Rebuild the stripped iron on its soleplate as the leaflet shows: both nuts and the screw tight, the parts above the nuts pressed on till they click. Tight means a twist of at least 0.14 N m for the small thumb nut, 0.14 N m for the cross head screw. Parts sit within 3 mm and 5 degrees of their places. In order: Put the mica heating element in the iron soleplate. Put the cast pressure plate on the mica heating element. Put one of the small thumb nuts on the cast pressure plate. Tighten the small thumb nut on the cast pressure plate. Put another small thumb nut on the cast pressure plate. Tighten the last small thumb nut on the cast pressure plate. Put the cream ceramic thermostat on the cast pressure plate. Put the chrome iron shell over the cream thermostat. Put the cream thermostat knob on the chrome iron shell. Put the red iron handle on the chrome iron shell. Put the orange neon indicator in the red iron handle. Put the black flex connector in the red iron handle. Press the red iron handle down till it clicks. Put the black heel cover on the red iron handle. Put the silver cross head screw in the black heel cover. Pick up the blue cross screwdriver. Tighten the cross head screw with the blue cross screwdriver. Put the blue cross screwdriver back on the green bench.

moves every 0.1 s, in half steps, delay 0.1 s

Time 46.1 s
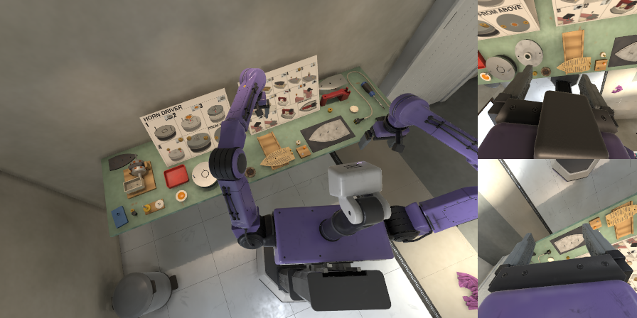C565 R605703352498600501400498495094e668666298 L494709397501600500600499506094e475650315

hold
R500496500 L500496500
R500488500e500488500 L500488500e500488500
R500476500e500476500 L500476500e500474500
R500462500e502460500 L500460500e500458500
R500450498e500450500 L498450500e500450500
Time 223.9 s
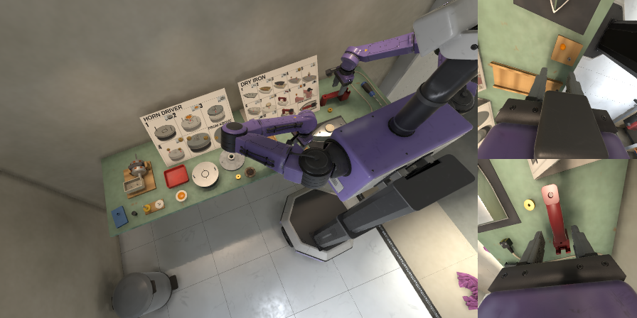C565 R606757469501600501469499595054e674660436 L548758384500600499552499415040e476676351

R500560502
R500548500
R500534500502500500500
R500518500
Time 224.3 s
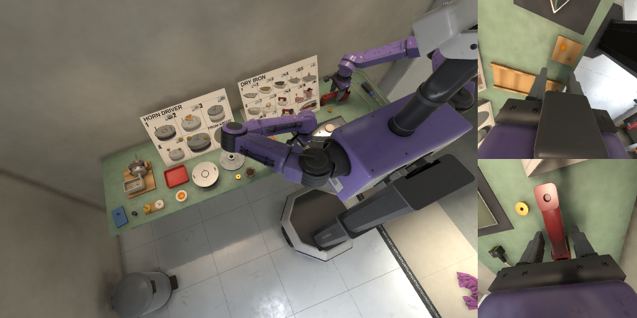C565 R606767469500600501468499595054e670665437 L548758384501600499552499415040e476676351

hold
hold
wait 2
R500500500500500500460
R500500500500500500460
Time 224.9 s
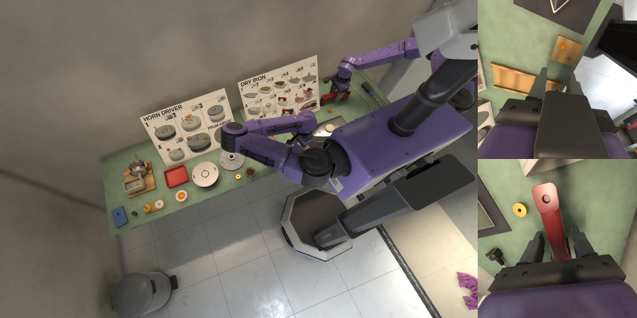C565 R606769469500600502468498595054e670666437 L548758384501600499552499415040e476676351

R500500500500500500460
R500500498500500500490
R500500500500500500490
R500500500500500500490
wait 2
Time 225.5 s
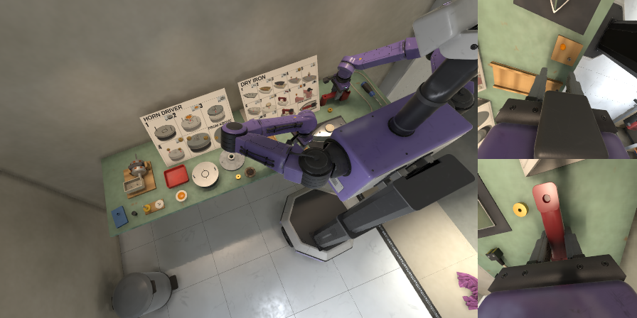C565 R606769469500600502468499595029e670666437 L548758384501600499552499415040e476676351

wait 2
R500480500
R500462500
R500454500
R500464498
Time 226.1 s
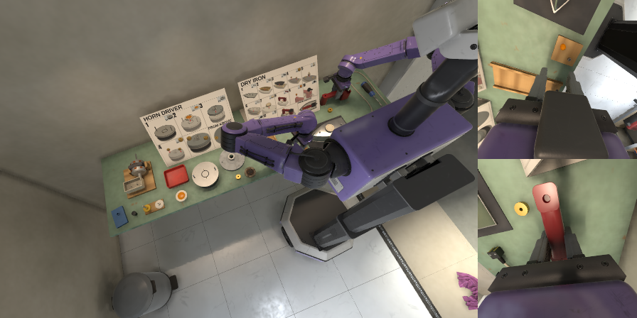C565 R606766469500600502468498595029e671665437 L548758384501600499552499415040e476676351

R500480498
hold
hold
R500498500
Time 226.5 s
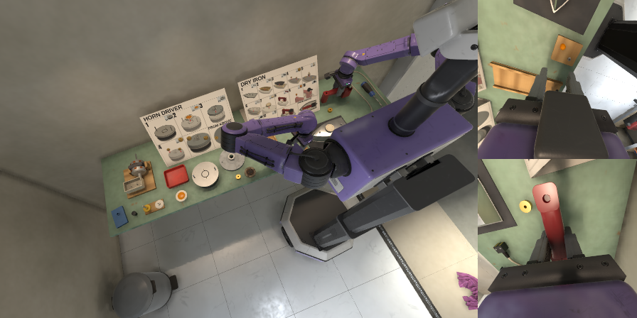C565 R606762469500600502468498595029e672662437 L548758384501600499552499415040e476676351

hold
hold
R498472498
R496450489
R486440457500498500500
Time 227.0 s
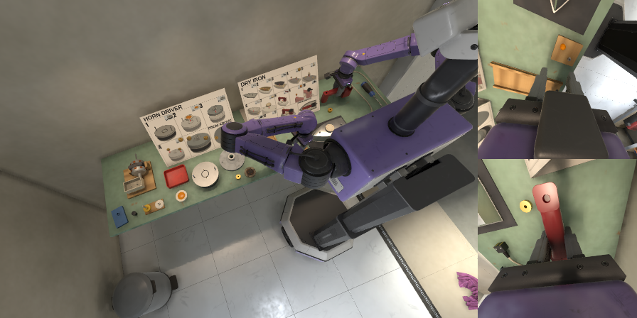C565 R606762469500600502468498595029e672662436 L548758384501600499552499415040e476676351

R480454420
R472470392
R468480382498496500500e502494498
R468486380
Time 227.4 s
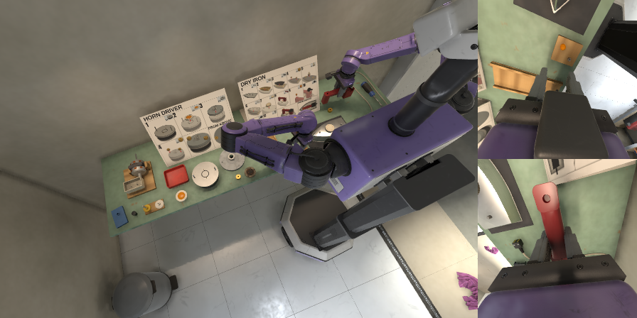C565 R603752458500600502467498594029e675657435 L548758384501600499552499415040e476676351

R468486380498496500500
R470488378
R468486378500496500500
R469488386
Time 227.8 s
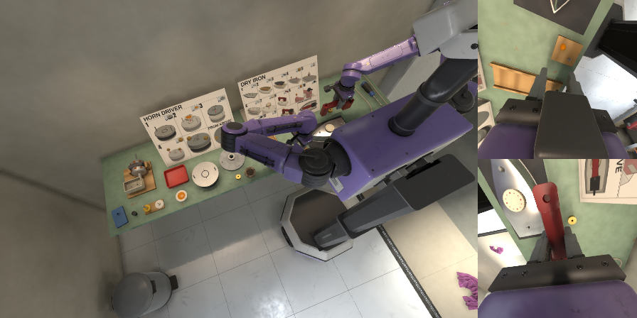C565 R598750439500600502465499594029e673656436 L548758384500600499552499415040e476675351

R473492401
R479504426498498500500
R488518450
R494526475
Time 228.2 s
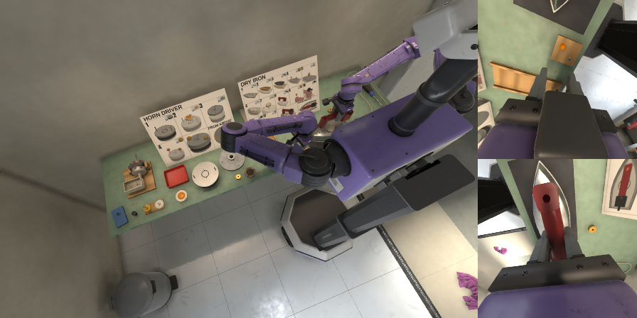C565 R593748419500600502464498593029e666656438 L548758384501600499552499415040e476675351

R497526491
R500516500
R500508500
hold
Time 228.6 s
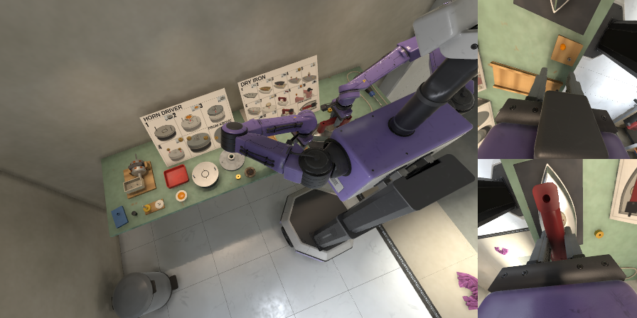C565 R592752415501600501463499593029e663658439 L548758384500600499552499415040e476675351

hold
R500498500
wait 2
R502510500
R502518500
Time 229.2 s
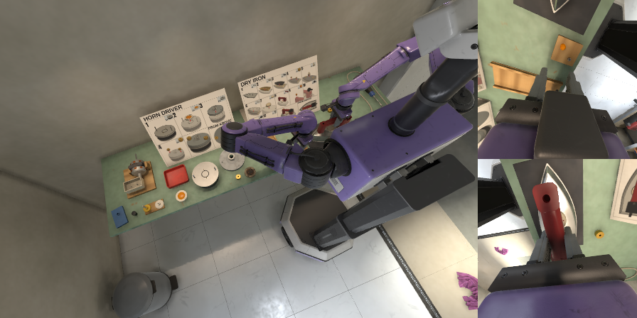C565 R592753415501600501463499593029e663659439 L548758384501600499552499415040e476675351

R502518500
hold
hold
hold
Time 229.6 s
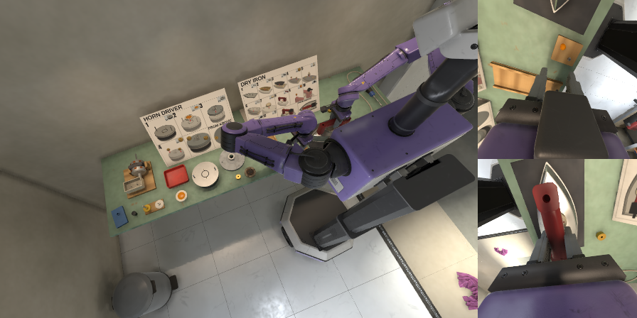C565 R592756415500600501463499593029e662660439 L548758384501600499552499415040e476675351

hold
R502506500
R502512500
R502516500
R502516500
hold
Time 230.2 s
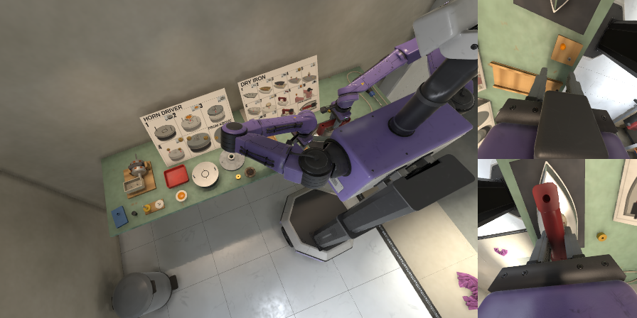C565 R592757415500600501464499593029e662661439 L548758384501600499552499415040e476675351

hold
hold
R502504500
R502498500
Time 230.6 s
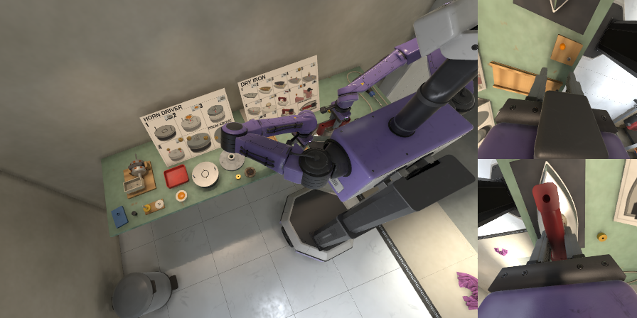C565 R592757415500600501464499593029e662661439 L548758384501600499552499415040e476675351

R504496501
hold
hold
hold
hold
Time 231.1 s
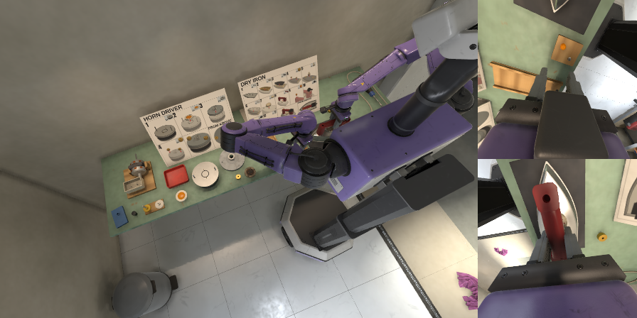C565 R592757415500600501464499593029e662661439 L548758384501600499552499415040e476675351

R502496500502500500525
hold
hold
hold
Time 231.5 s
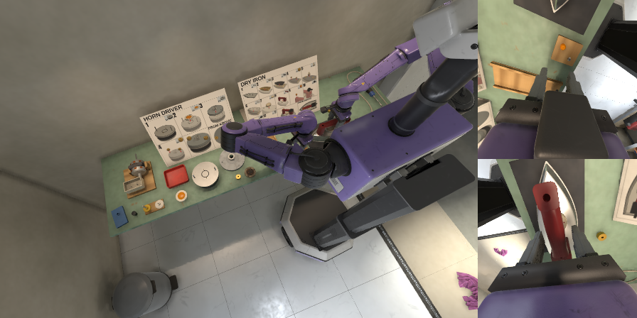C565 R593757415500600502464499593054e662660439 L548758384500600499552499415040e476675351

hold
hold
hold
R502470500 L522498499502498500488
R505442505497500504500 L544496501
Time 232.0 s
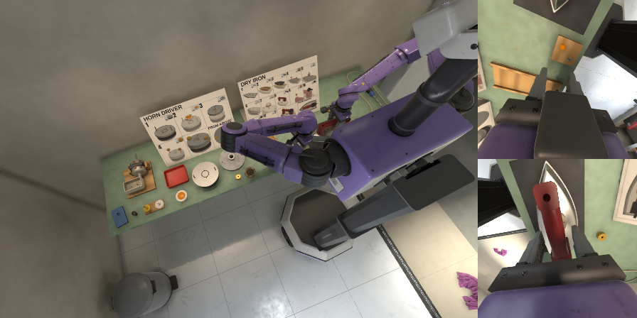C565 R593757415500600502464498593054e662660439 L548758384501600499552499415040e476675351

R532422515490500523500e613460461 L562494502e537510550
R561428526481500544500e689472418 L564496502
R584452531477500557500e724502375 L552500502
R590476532479500559500e711546340 L534502501
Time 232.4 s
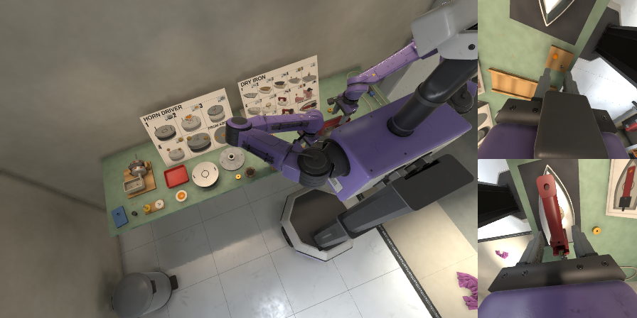C565 R595747416493600499464499593054e679654433 L555758385500600500553500415028e481677358

R585502529479502557500e673596322 L516504500
R571524523479500557500e625624321
R566548520480500550500e575608354
R566568520489500533500
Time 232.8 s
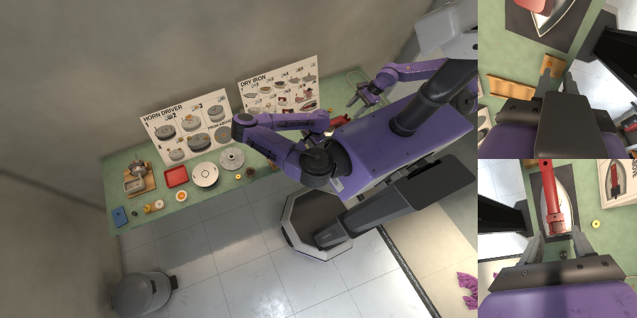C565 R612743423455588484465499593054e712668404 L561758385500600500553500415028e484678362

R565578522
R559578521
R548566517 L500500500
R535546511
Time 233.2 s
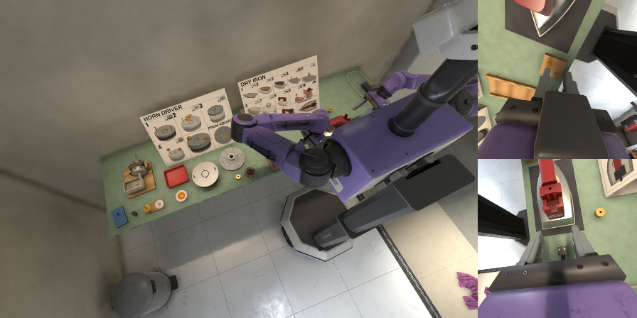C565 R623756427442579480465498594054e717677392 L561758385500600500553500415028e484678362

R521528507
R512512504500500500500
hold
R500500500
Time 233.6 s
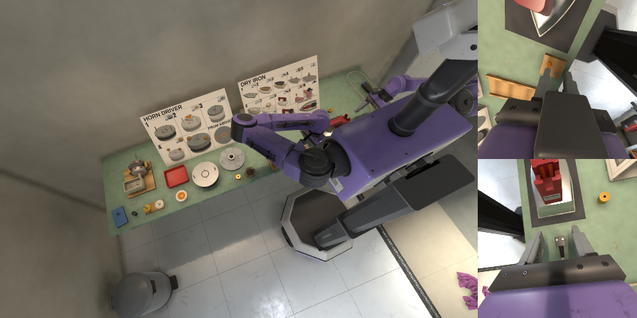C565 R628762428443579480465498594054e717676393 L561758385500600500553500415028e484678362

hold
hold
hold
L529498496
L558498493
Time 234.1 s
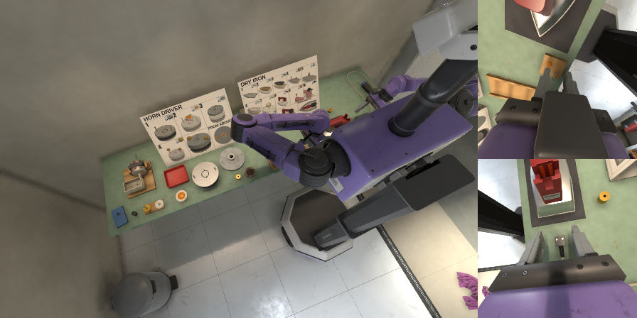C565 R628763429443579480465498594054e717676393 L561758385500600500553500415028e484678362

L580498490
L584498491e563516550
L568500492e553518536
L546502493e535516522
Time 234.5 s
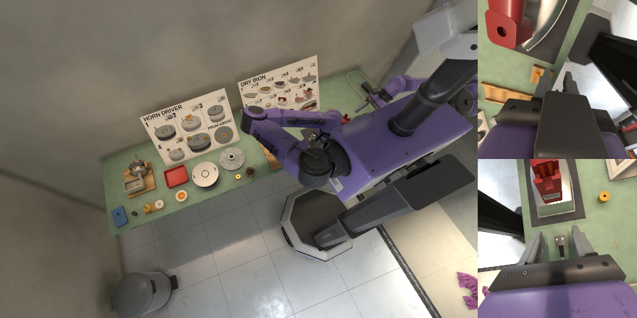C565 R628763429443579480465499594054e717676393 L575758384500600500553500415028e494679370

L521504495e517506511
hold
hold
hold
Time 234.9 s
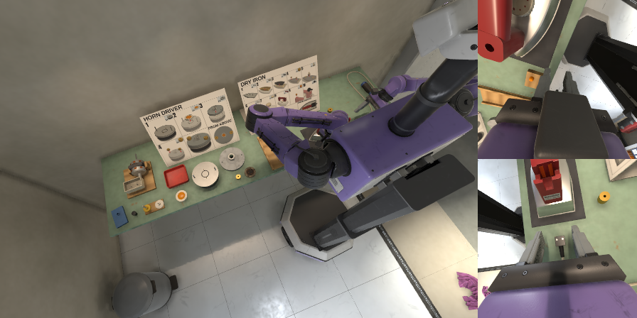C565 R628762429443579480465499594054e717676393 L579758383500600500553500415028e498681373

L512516504
L525534506
L545546511
L557544513e556538519
L553540512e551538512
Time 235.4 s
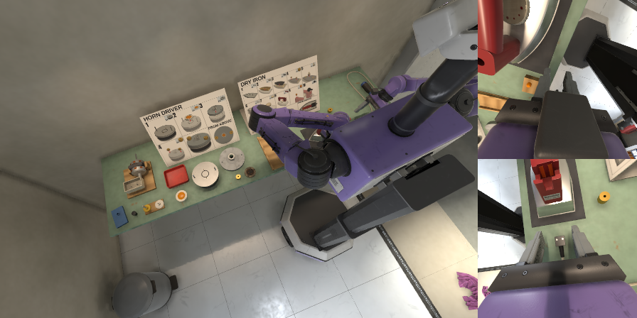C565 R628762429443579480465498594054e717676393 L583763384500600500553500415028e503684375

L539536508500502498500
L520530503
L508524501
L502514500
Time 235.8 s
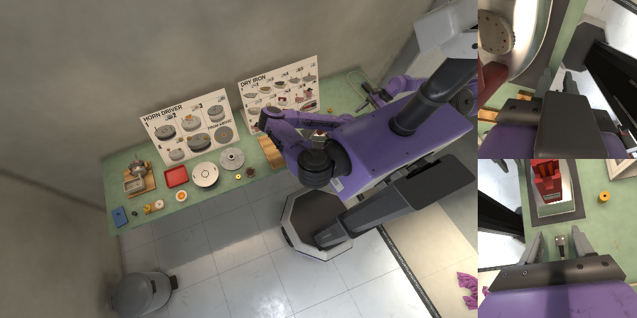C565 R628763429443579480465499594054e717676393 L590770386500600500552499415028e510690377

hold
L500502500
hold
hold
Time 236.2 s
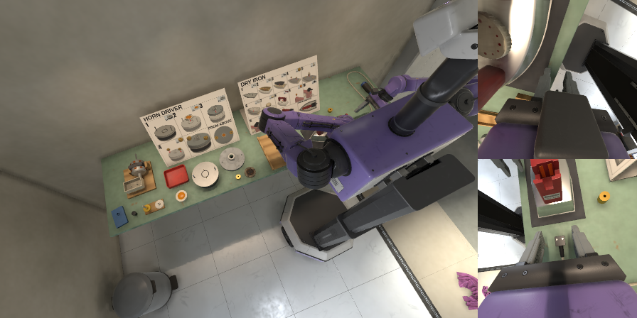C565 R628763429443579480465499594054e717676393 L591772386501600500552499415028e511691377

hold
L498468500
L490440500e483468505
L455426505e448450494
L414440509e415452471
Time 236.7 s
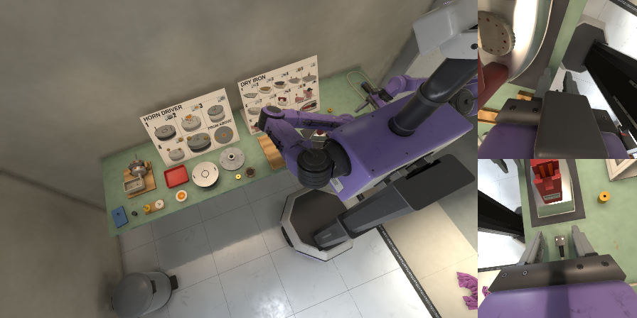C565 R628763429443579480465498594054e717676393 L590767386501600500552499415028e510688377

L377462513e393456447
L362484513e390470428
L373500511e404482425
L396506506e427488432
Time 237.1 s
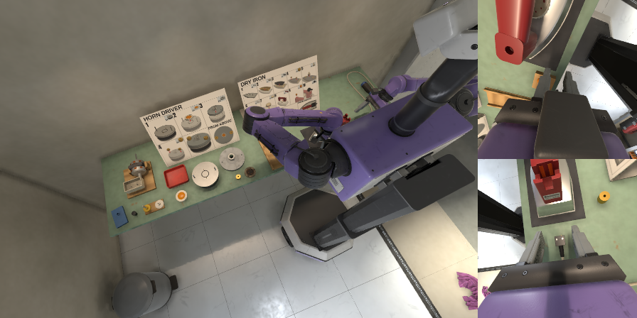C565 R628763429443579480465498594054e717676393 L572759388501600500552499415028e493680369

L435516502e460496457
L467522501e483504479
L490520500e501510496
Le502510498
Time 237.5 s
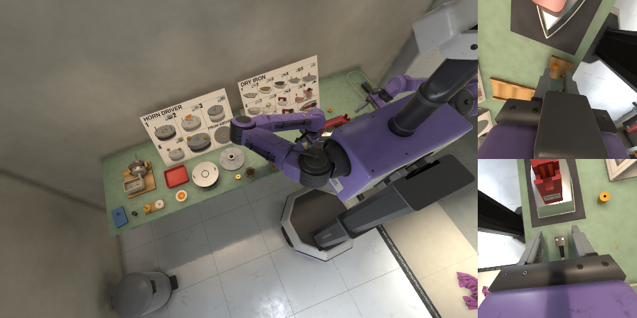C565 R628762428443579480465499594054e717676393 L558761388501600500552499415028e483679360

hold
hold
hold
L500516502
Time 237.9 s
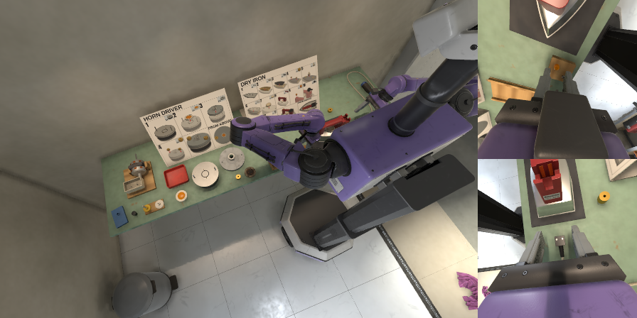C565 R628762429443579480465498594054e717676393 L558763388501600500552499415028e483681360

L498534502
L498544502
L496540499500498500500
L498530500
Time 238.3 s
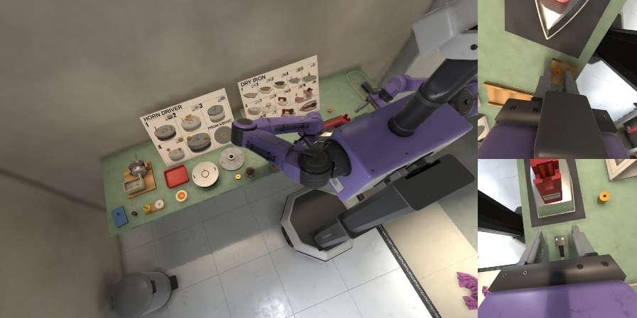C565 R628763429443579480465498594054e717676393 L558768389501600500552499415028e484683360

L500522500
hold
hold
hold
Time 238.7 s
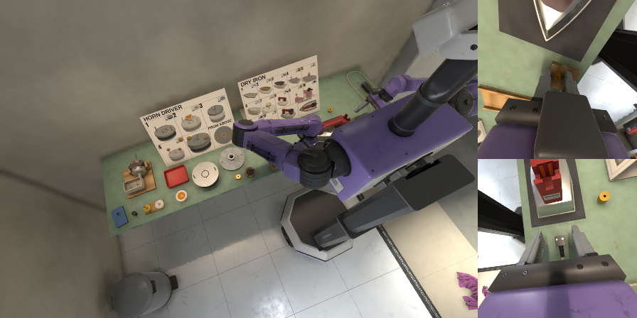C565 R628763429443579480465498594054e717676393 L558772389501600500553499415028e485685360

hold
hold
L500500500500500500472
hold
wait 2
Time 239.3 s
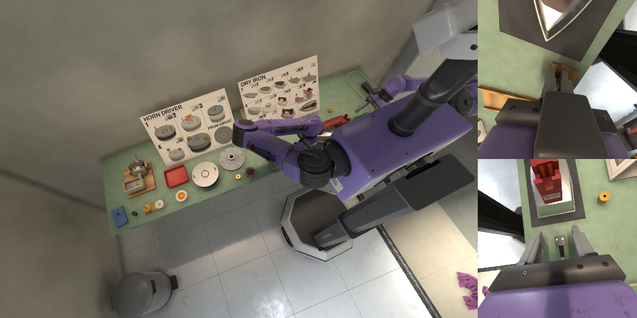C565 R628763429443579480465498594054e717676393 L558772389501600500553499415011e485685360

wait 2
L500484500e496496497
L500470500e494488497
L500458500e492480499
L500460500e494478501
L498468500e496482501
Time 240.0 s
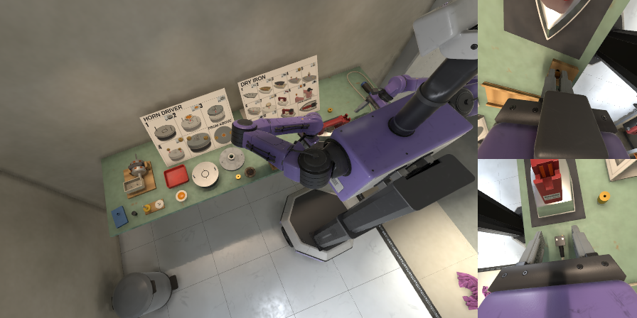C565 R628762428443579480465499594054e717676393 L558768389501600500553499415011e484683360

L498478500e496488499
hold
L500496498
hold
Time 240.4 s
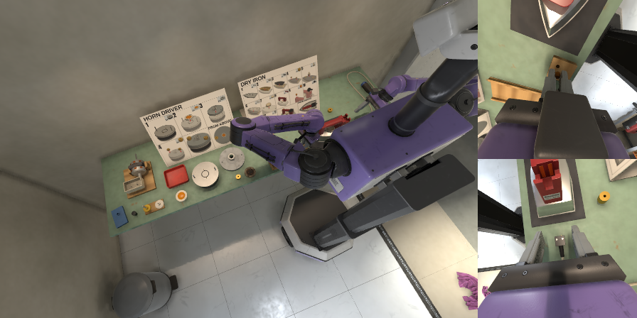C565 R628763429443579480465498594054e717676393 L557763389501600500553499415011e483681360

hold
hold
L503476505500502500500
L512454512500504500500
L532434529500508500500e523466534
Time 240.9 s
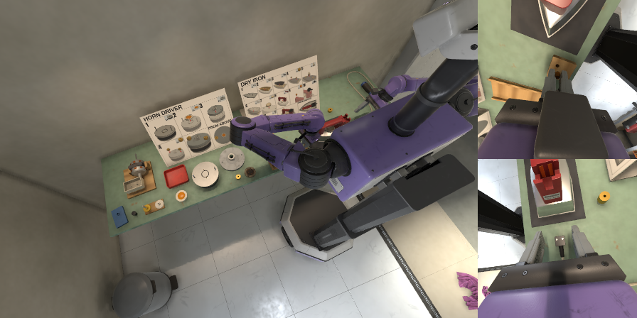C565 R628763429443579480465499594054e717676393 L558761389501600500552499415011e483680360

L554432547498512502500e539468550
L568430559498516502500e557472561
L573432562500516500500
L568436557500516498500
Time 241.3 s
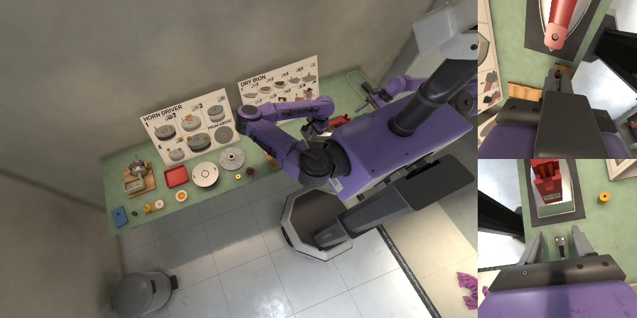C565 R628763429443579480465499594054e717676393 L567749397500600499546499411011e489674368

L561446550500514498500
L545470537500512500500e546492531
L532496527500508500500
L516514517
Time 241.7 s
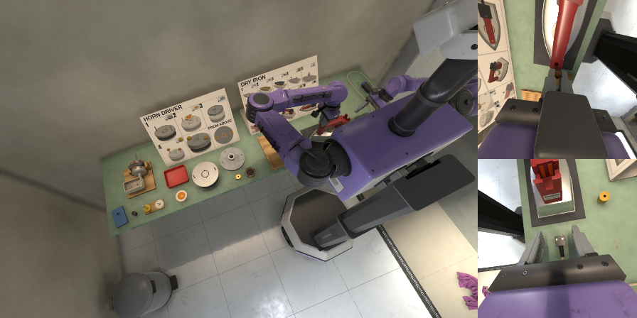C565 R628762429443579480465498594054e717676393 L576741405500600499539499408011e499669376

L507520507
hold
hold
hold
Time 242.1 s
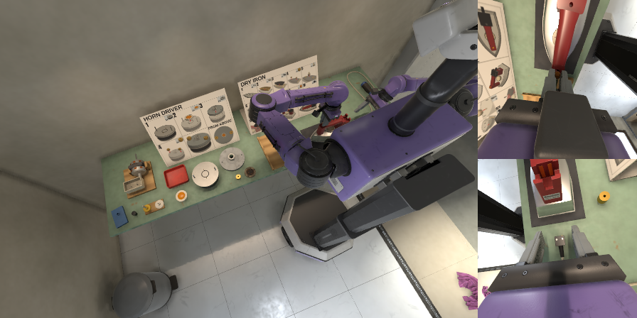C565 R628763429443579480465498594054e717676393 L578743407500600499537499407011e502671377

hold
hold
L500512500
L500520498
L500520498
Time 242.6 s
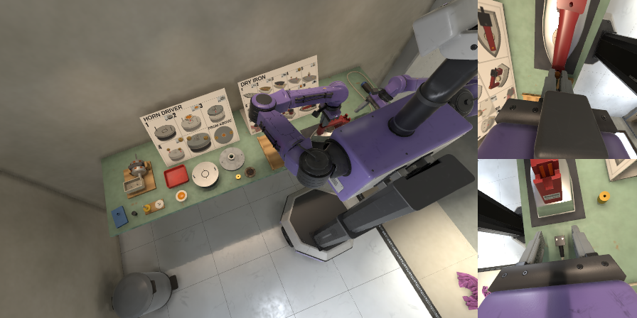C565 R628763429443579480465498594054e717676393 L579744407500600499537499407011e502672377

hold
L500504500
hold
hold
L500510500
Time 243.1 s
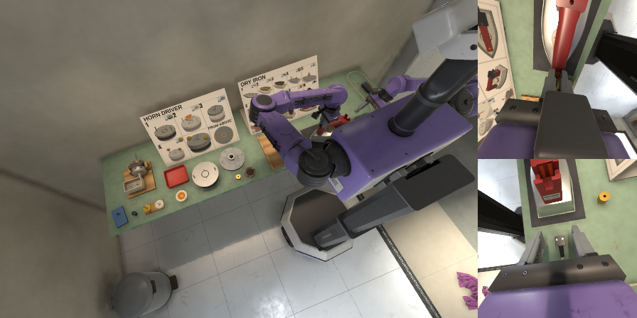C565 R628763429443579480465498594054e717676393 L578746407500600499537499407011e502673377

L500520500
L502520500
hold
L502516500500500500500
